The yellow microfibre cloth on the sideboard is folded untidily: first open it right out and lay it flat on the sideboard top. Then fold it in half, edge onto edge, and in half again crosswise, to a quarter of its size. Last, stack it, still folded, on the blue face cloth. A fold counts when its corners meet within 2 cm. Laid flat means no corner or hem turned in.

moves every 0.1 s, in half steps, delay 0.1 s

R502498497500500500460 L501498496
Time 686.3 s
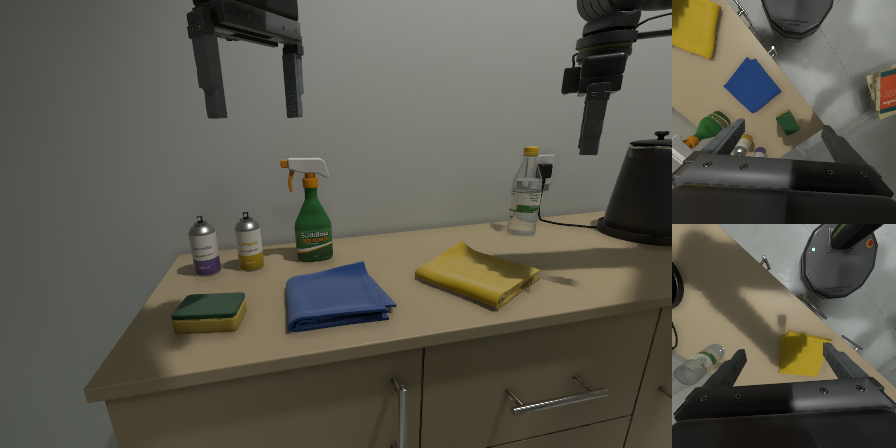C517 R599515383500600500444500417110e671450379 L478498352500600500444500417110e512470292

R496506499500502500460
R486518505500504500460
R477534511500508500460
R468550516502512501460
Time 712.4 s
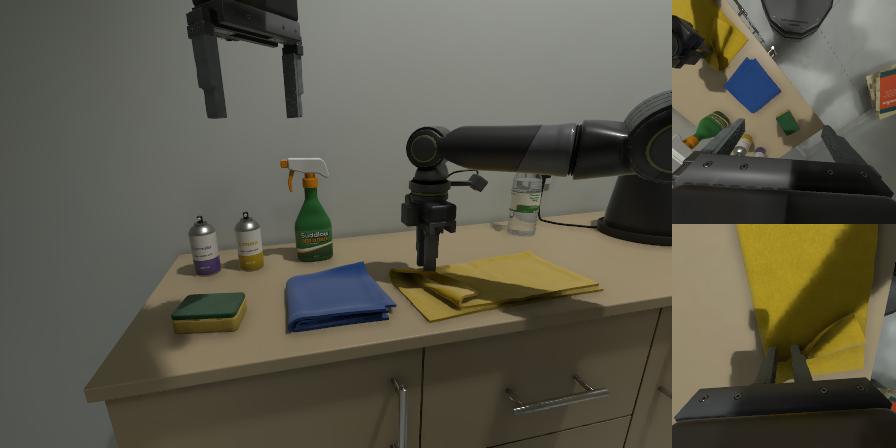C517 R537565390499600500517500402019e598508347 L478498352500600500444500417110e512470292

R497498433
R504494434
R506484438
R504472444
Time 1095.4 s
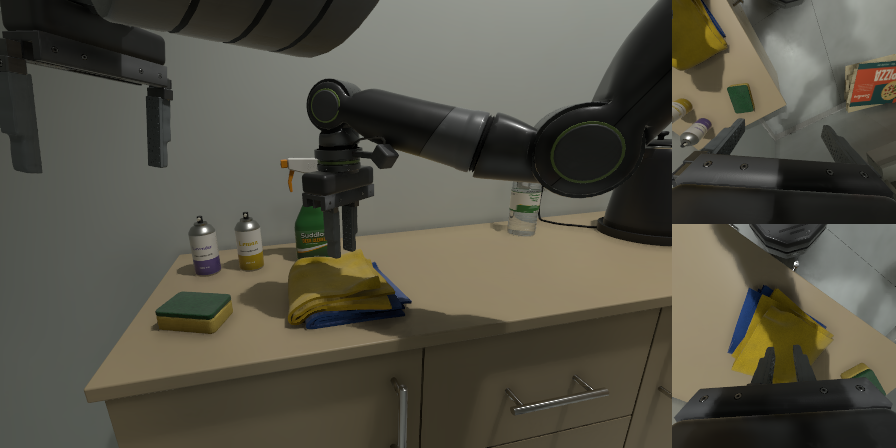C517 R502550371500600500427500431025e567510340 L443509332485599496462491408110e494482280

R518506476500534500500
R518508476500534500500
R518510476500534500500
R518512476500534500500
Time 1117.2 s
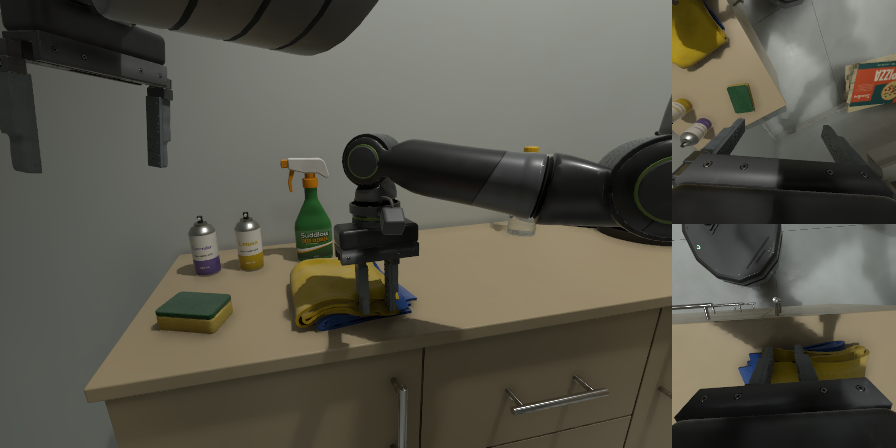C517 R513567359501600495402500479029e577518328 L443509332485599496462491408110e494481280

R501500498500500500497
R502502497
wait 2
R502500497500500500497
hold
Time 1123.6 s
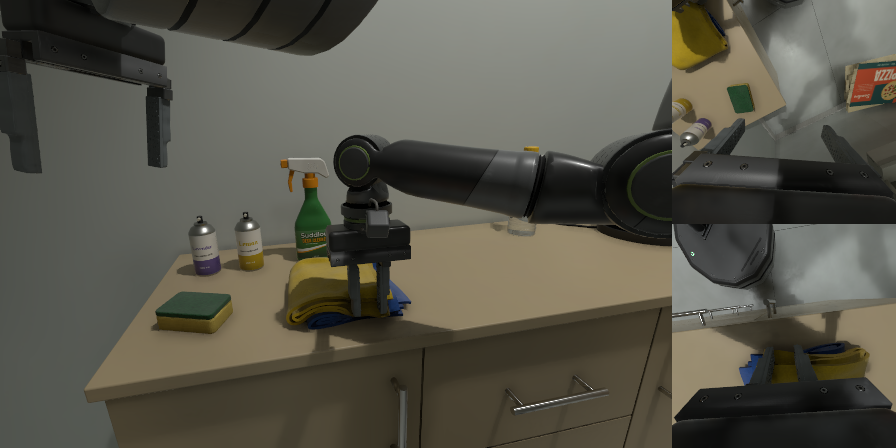C517 R510566358501600495401500486028e575517327 L443509332485599496462491408110e494481280

R505470496503498500500
R507472498504496501500
R507476500503488502500
R509480504502480501500
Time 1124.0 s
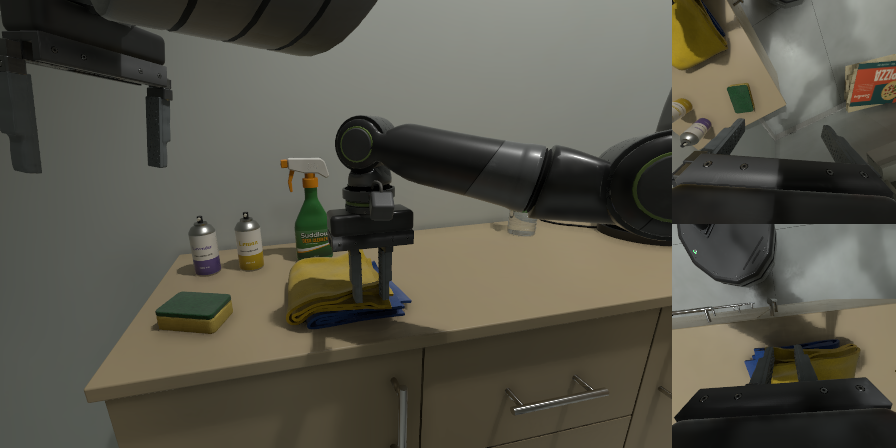C517 R510561358500600497402499481028e575517326 L443509332485599496462491408110e494481280

R514480508504474501500
R517478510506470502500
R519476509506468502500
R517478507506470502500
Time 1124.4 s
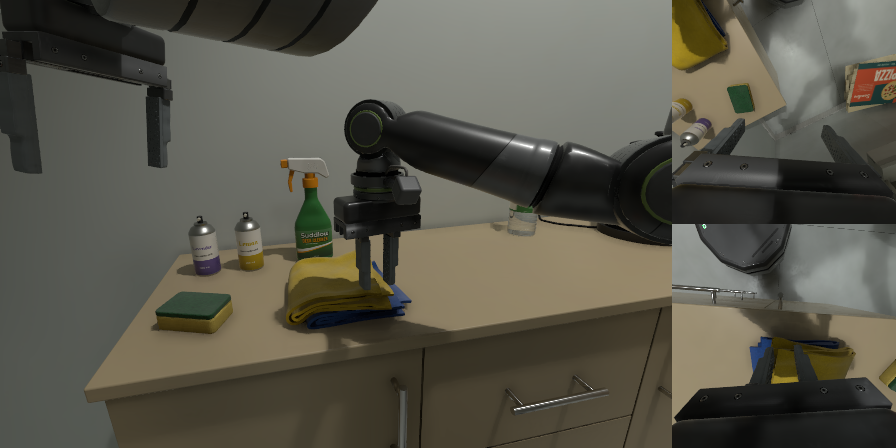C517 R514556360499600501408499460028e577518325 L443509332485599496462491408110e494481280

R512484507504478501500
R509488504503484500500
R506494502
hold
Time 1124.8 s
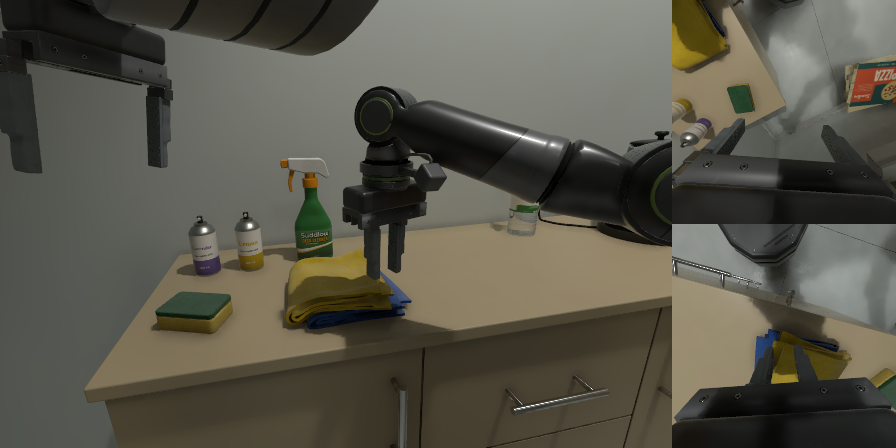C517 R516553362498600503414500449028e578518325 L443509332485599496462491408110e494481280

hold
R500498500500494500500
R499498502500484500500
R498498503500476500500
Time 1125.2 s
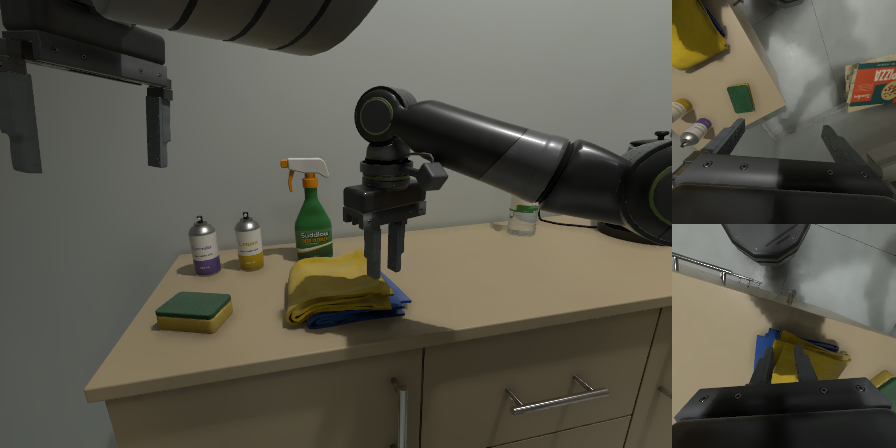C517 R515553362498600503417500444028e578518325 L443509332485599496462491408110e494481280

R496500505500472500500
R496500505500468500500
R496498505498466499500
R496498505498466499500
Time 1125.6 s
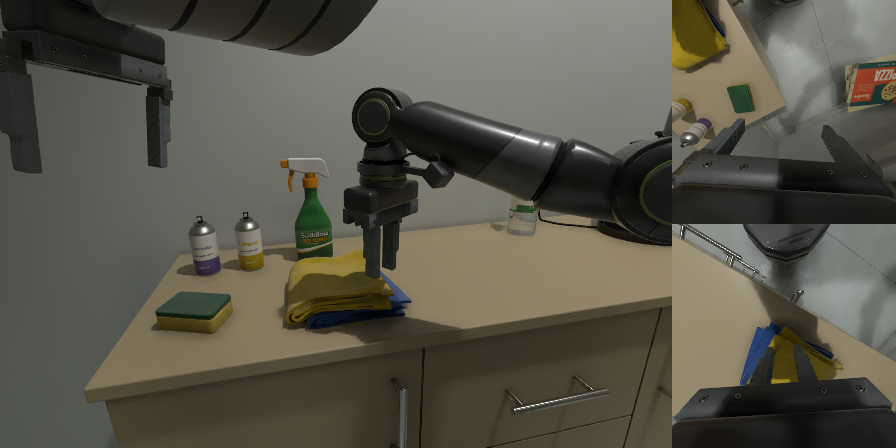C517 R514554363498600502433500426028e578518328 L443509332485599496462491408110e494481280

R498500506501466498500
R498500506501466498500
R498498506500466500500
R496498505500466500500
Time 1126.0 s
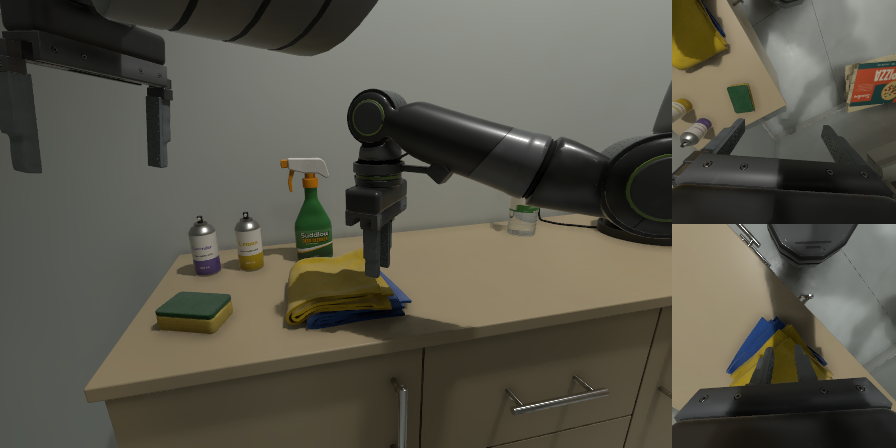C517 R513554365499600502455501411028e577517330 L443509332485599496462491408110e494481280

R496498505498466499500
R496500505498466499500
R498500506500466500500
R498498506500466500500
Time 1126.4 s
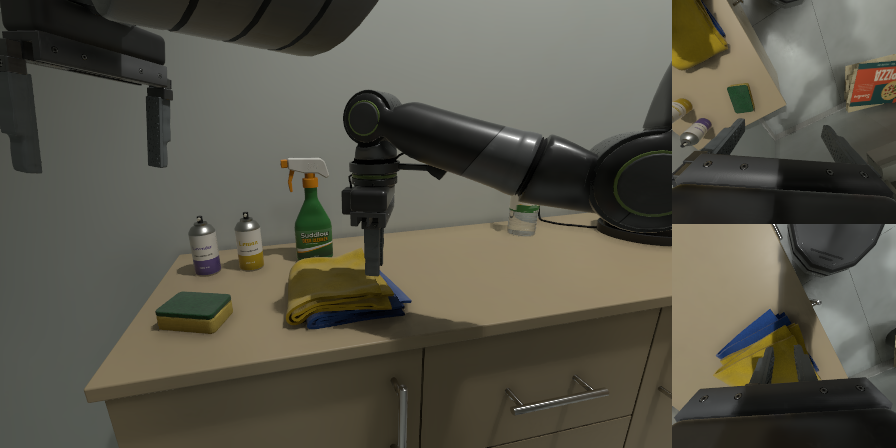C517 R512554367499600501480500402028e576517332 L443509332485599496462491408110e494481280

R496498505500466500500
R496500505501468498500
R498500503501470498500
R499498502500476500500
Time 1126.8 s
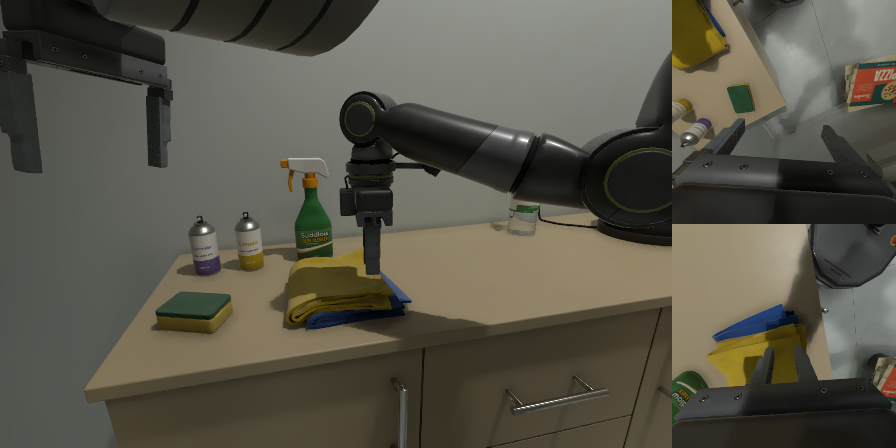C517 R511554368500600501505501400028e575516334 L443509332485599496462491408110e494481280

R500498503500484500500
hold
R501498498
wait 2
R504514495501500496500
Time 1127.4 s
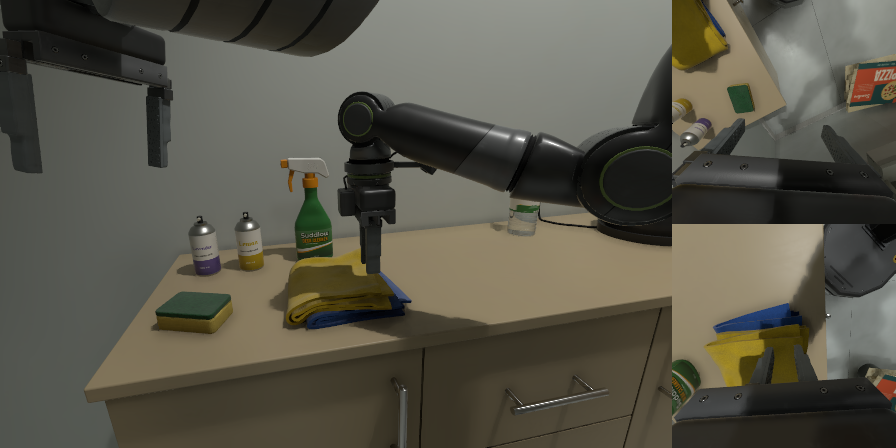C517 R511554369500600501512501401028e575516335 L443509332485599496462491408110e494481280

R506530495501500491500
R506530495500500493500
R504524495
R504522498501500498500
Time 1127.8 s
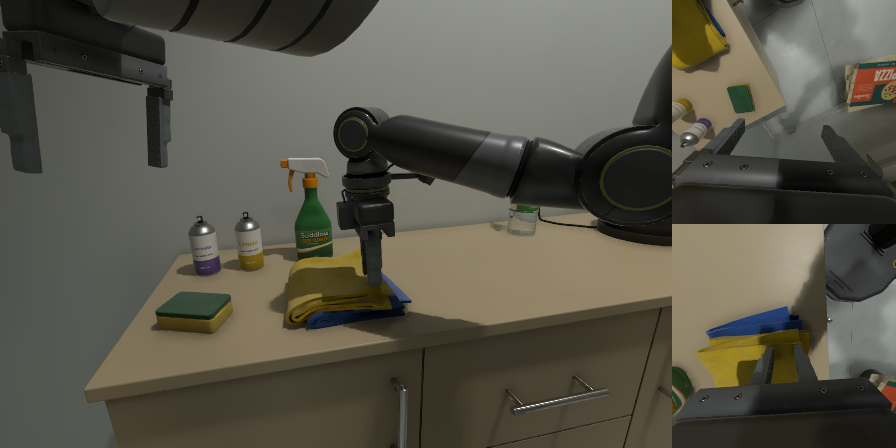C517 R512560368505600501512500401028e574515334 L443509332485599496462491408110e494481280

R503518500
R501510498
hold
hold
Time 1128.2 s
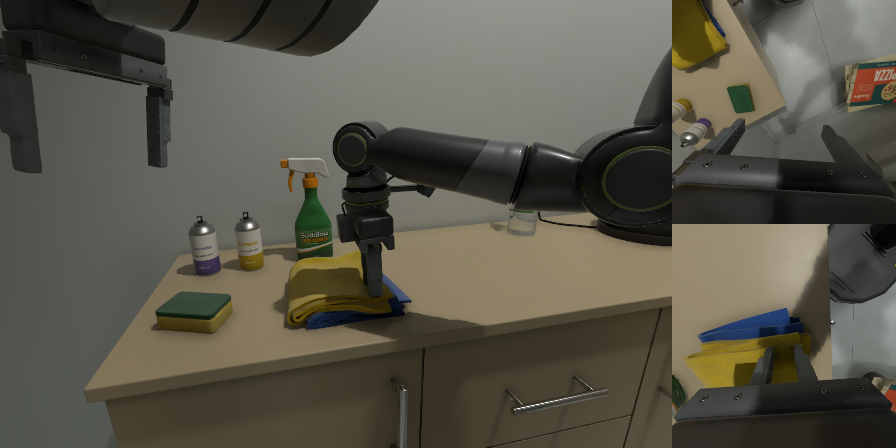C517 R512563368505600501512501401028e574516333 L443509332485599496462491408110e494481280

R503500500500500500497
hold
hold
R501498498500500500497
hold
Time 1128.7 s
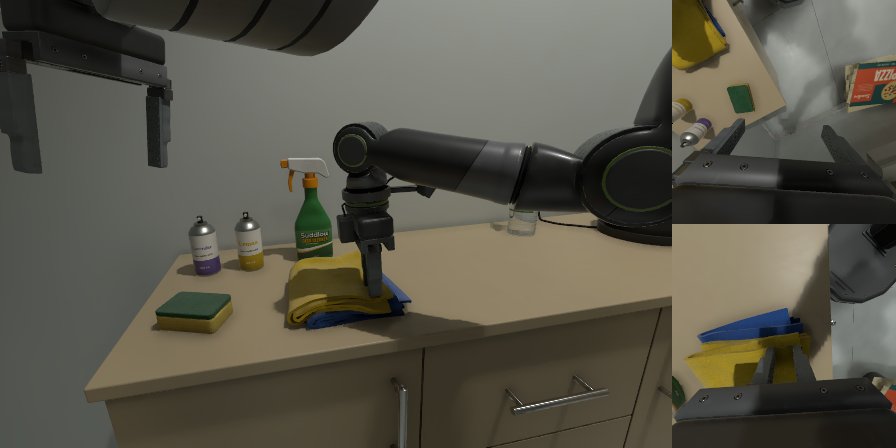C517 R512563368505600501512500401022e574516334 L443509332485599496462491408110e494481280

R501498498500500500497
hold
R501500498500500500497
hold
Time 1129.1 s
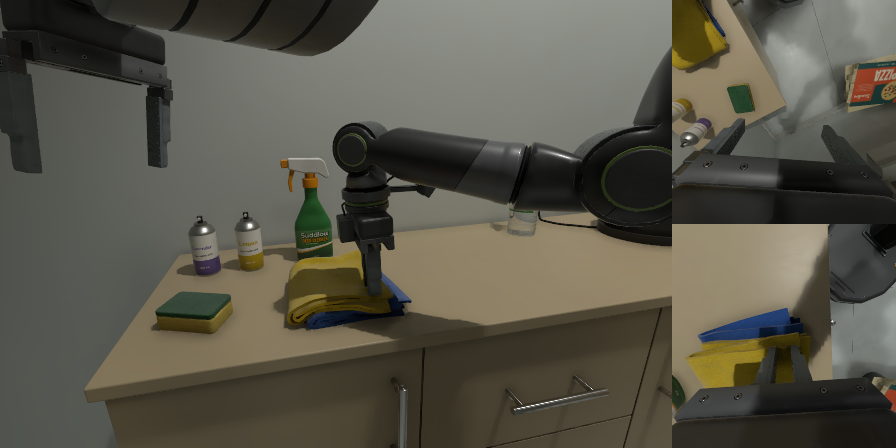C517 R512563368505600501512500401016e574515334 L443509332485599496462491408110e494481280

R501500498500500500497
hold
R501498498500500500497
hold
